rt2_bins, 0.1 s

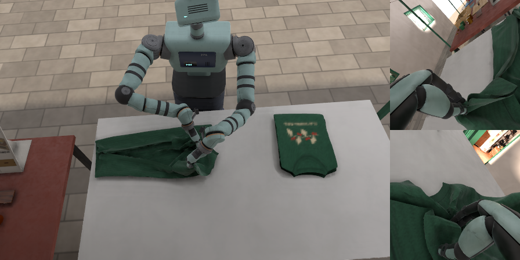R 456 -3 29, -6 -3 -100, 85 53 -7, 39, tips 13 13 104, 18 66 105, 4 65 106. L 642 -6 165, 9 -11 -99, -65 75 -14, 0, tips 13 -30 106, 18 -41 105, 6 -43 107. Base. Camera 1099 70 1284, -49 -5 -87, -5 100 -4

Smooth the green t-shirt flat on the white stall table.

0 128 128 128 128 128 128 131 128 129 128 128 128 128 128 128 128 128 128 128 128 128 128 255 128 128 128 128 128 128 128 128 128 128 128 128
